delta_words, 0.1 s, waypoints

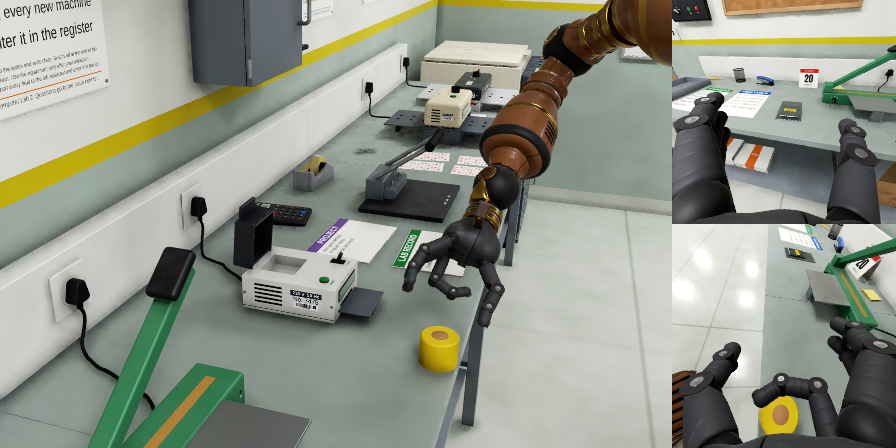R 170 503 919, -43 48 -77, -90 -30 32, 103, tips 0 -61 145, 23 59 147, 0 59 147, -23 -22 98. L 169 453 291, -99 7 8, 9 9 99, 126, tips 0 76 145, 23 -74 147, 0 -74 147, -23 -74 147. Camera 657, 0 39 92, 100 -1 0

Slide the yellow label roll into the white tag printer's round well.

R right 6 down 9 away 7 tipnear 2 cw 13 tipright 3 close 1t500500500i500500500m500500500r500500499 L right 0
